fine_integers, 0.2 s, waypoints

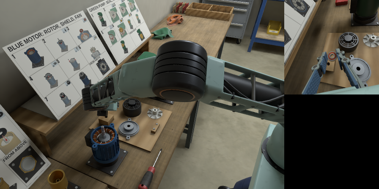R 673 -13 104, 35 -63 -69, -88 -47 -1, 30. Camera 167 527 719, 43 -67 -61, -84 -54 -1
67290,-1284,10384,22055,-13348,9489,2994

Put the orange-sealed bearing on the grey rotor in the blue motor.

64413,2792,14057,22956,-12175,9800,0
